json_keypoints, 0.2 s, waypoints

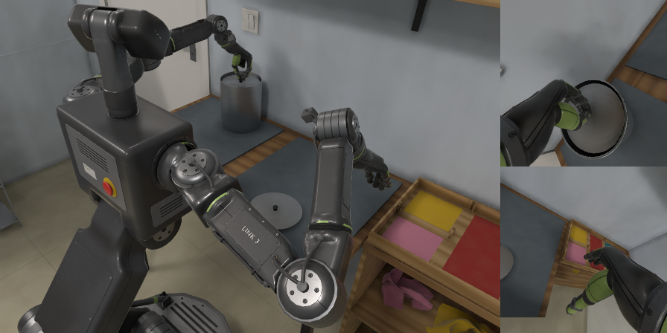R 311 -428 1070, 0 0 -100, 96 -29 0, 96, tips 15 -12 123, 21 106 124, 4 106 125, -13 107 122, -28 104 102. L 688 267 1018, -8 1 -100, -92 38 8, 0, tips 16 -42 122, 23 -55 124, 5 -56 124, -10 -43 56, -22 -42 51. Base. Camera -352 -688 1611, 61 53 -59, 66 -75 2
{"right": {"points": [311.5, -428.4, 1189.9, 255.9, -410.9, 1070.1, 366.8, -445.1, 1069.8], "thumb": [15.0, -12.0, 123.1], "index": [21.1, 105.6, 124.2], "middle": [4.0, 106.2, 125.3], "ring": [-12.5, 106.7, 121.6], "little": [-28.1, 104.4, 102.2]}, "left": {"points": [697.6, 266.5, 1137.7, 678.4, 271.0, 1018.9, 696.8, 263.3, 1017.3], "thumb": [15.7, -41.8, 122.0], "index": [22.5, -54.8, 124.1], "middle": [5.4, -56.2, 124.2], "ring": [-10.2, -42.5, 56.2], "little": [-21.9, -41.9, 51.0]}, "base": [0.0, 0.0, 0.000]}

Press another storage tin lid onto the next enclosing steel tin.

{"right": {"points": [311.3, -428.4, 1189.8, 255.9, -410.9, 1069.8, 366.8, -445.1, 1069.8]}, "left": {"points": [697.9, 265.8, 1137.3, 678.7, 270.3, 1018.5, 697.1, 262.6, 1017.0], "thumb": [15.7, -45.9, 121.0], "index": [22.8, -54.9, 123.7], "middle": [6.4, -54.2, 123.2], "ring": [-10.2, -41.5, 58.2], "little": [-21.9, -40.9, 52.0]}, "base": [-0.1, -0.1, 0.000]}
